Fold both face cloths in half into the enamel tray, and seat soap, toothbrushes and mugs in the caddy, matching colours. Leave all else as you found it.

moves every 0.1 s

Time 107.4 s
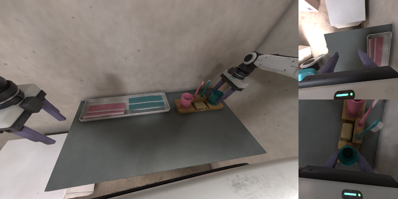C549 R604622362475597497487500599064e614535292 L410591294500600500486500599081e364524234 E489549

hold
hold
R500501500
hold
R501491500
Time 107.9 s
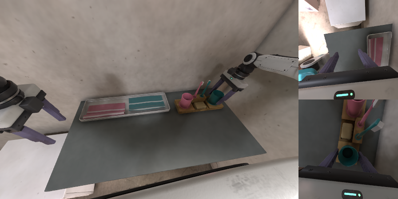C549 R604623362475597497487500599080e614535292 L410591294500600500486500599081e364524234 E489549

R503476501
R504466500
R505464497
R505465486500500500504e514486483
R506467469e525487465
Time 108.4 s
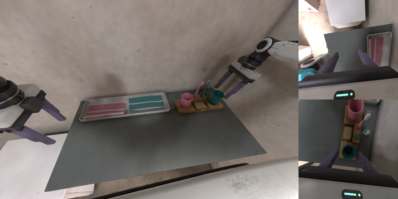C549 R606606359475597497487499599080e618529287 L410591294500600500486500599081e364524234 E489549

R507469456499500500509
R506470453
R506470453
R506470453
R505477463
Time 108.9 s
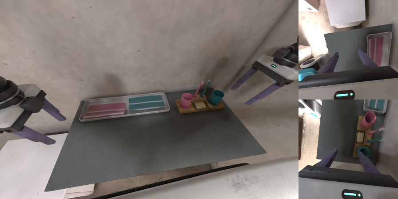C549 R610588334476597498487499599089e632533261 L410591294500600500486500599081e364524234 E489549

R503490483
R500498496
hold
R500500500
R488503501500500500500 L500502503
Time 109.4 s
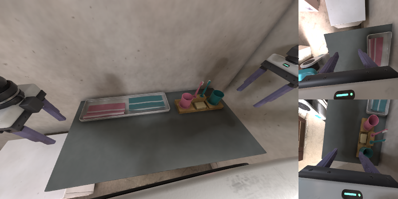C549 R610586330476597497487500599089e632534258 L410591294500600500486500599081e364524234 E489549

R465507502500500499500 L499506509
R449510503500500498497 L498509512500500500496
R445511503501500498500 L498509513
R446511502501500499500 L498509513500500500492
R446510502500500499500e490486523 L499509513
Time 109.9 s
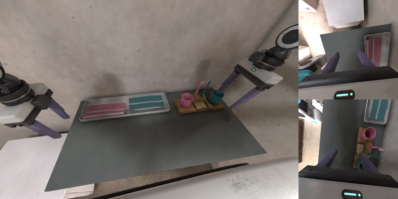C549 R585591331479598497487500599088e630531265 L409595300500600500486500599073e365524239 E489549

R445510503500500498486e487483528 L498509513500500500495
R445510504501500498500e484484530 L498509513
R446511503501500498495e480486533 L498509513501500500496
R446510503501500498500e475484535 L499509513
R445510503501500499494 L498509513501500500495
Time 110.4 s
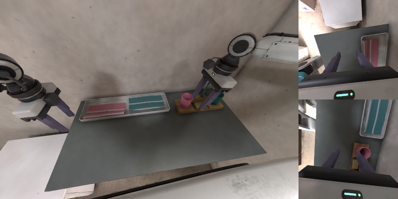C549 R554597333485599498487500599069e619522283 L408601307500600500486500599064e367525245 E489549

R445510503501500498500 L498509514
R446511504501500498494 L498508513500500500496
R446511504501500498500e457491534 L499508513
R446510503500500498495e452492532 L499509513500500500496
R446510503500499498500e452497528 L498509513
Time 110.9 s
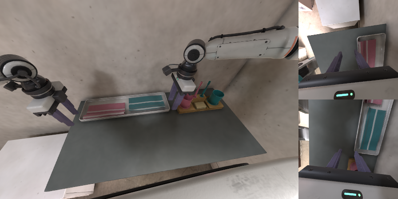C549 R527602334489599498487500599052e596517303 L408605314500600500486500599051e369526251 E489549

R446511503501499498495e450500524 L498509513501500500496
R446510503501500498500e448501520 L499509513
R446510503501500498500e446504516 L498509513
R446511503501500498500e445508512 L498509513
R446511503501500499500e445511508 L498509513
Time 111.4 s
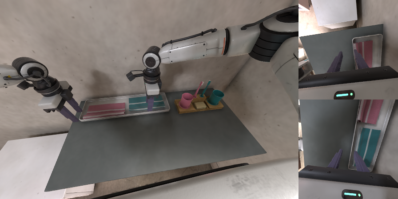C549 R494609336495600498486501599048e565519314 L407610322500600500486500599047e372528257 E489549

R446510503501500499500e444511503 L498508513
R447510503501500498500 L498508513
R446510504501500498500 L499509513
R447510504501500499500 L499509513
R450510504502500499500 L499508512
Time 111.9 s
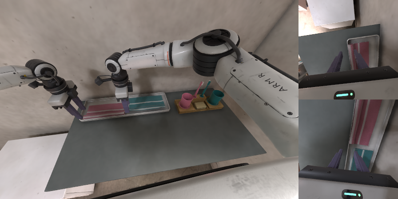C549 R464615337499600499486501599048e532529312 L406616329500600500486500599047e376530262 E489549

R459508503 L499507509
R478504502501500500500 L499503505
hold
hold
L500500500
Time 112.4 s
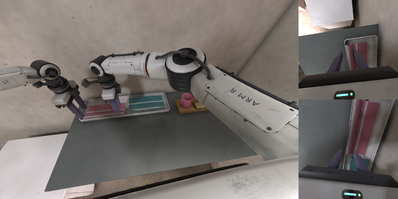C549 R453617338500600500486500599048e519534307 L405617332500600500486500599047e377531264 E489549

hold
L500501500
R501509501e497502499 L500509502
R500519502 L500519504
R499523501 L499523504
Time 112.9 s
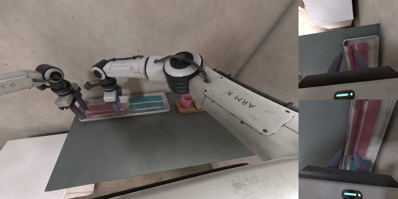C549 R453623339500600500486500599048e518536306 L405623333500600500486500599047e378533266 E489549

R499521501 L499520503
R500516501 L500516502
R500513500 L500513500
R500508500 L500508500
Le501498502
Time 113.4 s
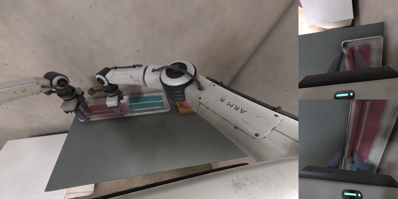C549 R453630339500600500486500599048e517542305 L405630333500600500486500599047e379537267 E489549

hold
hold
R500500500500500500460 L500500500500500500460
R500500500500500500460 L500500500500500500460
R500500500500500500460 L500500500500500500460
hold
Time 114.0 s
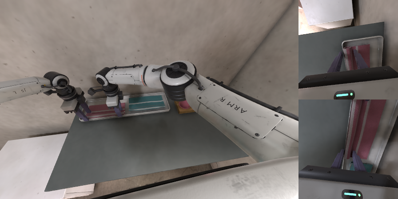C549 R453630339500600500486500599025e517542305 L405630333500600500486500599035e379536268 E489549

R500500500500500500475 L500500500500500500465
hold
hold
hold
hold
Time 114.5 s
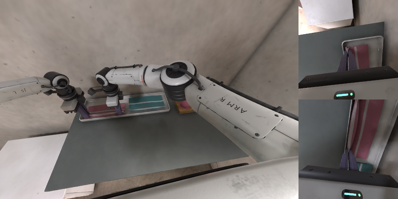C549 R453630339500600500486500599005e517542305 L405630333500600500486500599005e379536268 E489549

hold
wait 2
R500481504503500500500 L499480503503500501500
R499461508507500501500 L499461506507500501500
R500453509508500501500 L499454507508500501500
R499456508508500501500 L498456507508500501500
